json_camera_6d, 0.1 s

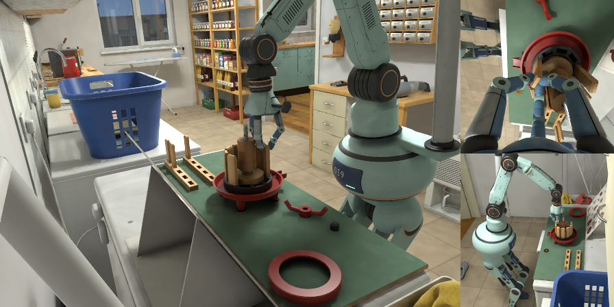R 94 -22 958, 10 94 32, -99 13 -7, 4, tips 0 -13 146, 7 7 143, -4 7 143. Base. Camera 473, -6 -94 -34
{"arm": {"position": [0.094, -0.022, 0.958], "rotation": [0.111, 0.312, -0.944, -0.988, 0.134, -0.072], "gripper": 0.004, "thumb": [0.000, -0.013, 0.146], "index": [0.007, 0.007, 0.143], "middle": [-0.004, 0.007, 0.143]}, "base": [0.000, 0.000, 0.000]}

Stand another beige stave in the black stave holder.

{"arm": {"position": [0.095, -0.016, 0.960], "rotation": [0.111, 0.312, -0.944, -0.988, 0.134, -0.072], "gripper": 0.015, "thumb": [0.000, 0.010, 0.131], "index": [-0.014, -0.009, 0.126], "middle": [0.017, -0.009, 0.125]}, "base": [0.000, 0.000, 0.000]}
